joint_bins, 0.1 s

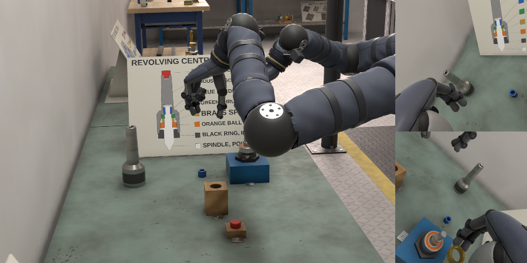R joints 70 23 -66 110 52 -83 41, 507 21 154, -1 -1 -100, 81 59 -1, 22, tips 15 28 124, 23 65 125, 7 65 125, -10 41 57, -22 41 52. L joints 68 52 -51 116 59 -90 46, 540 220 218, 0 -1 -100, -99 11 0, 53, tips 15 -12 125, 24 -81 126, 6 -81 125, -10 -40 66, -21 -39 60. Torso joints 688. Base. Camera -118 1423 609, 47 -83 -31, -87 -49 -3

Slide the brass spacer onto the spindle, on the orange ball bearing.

127 125 128 124 128 132 124 20 128 128 128 128 128 128 128 128 128 128 129 127 128 129 127 128 128 128 128 128 128 128 141 128 128 128 128 128 128 128 128 128 128 128 128 128 128 128 128 128 128 128
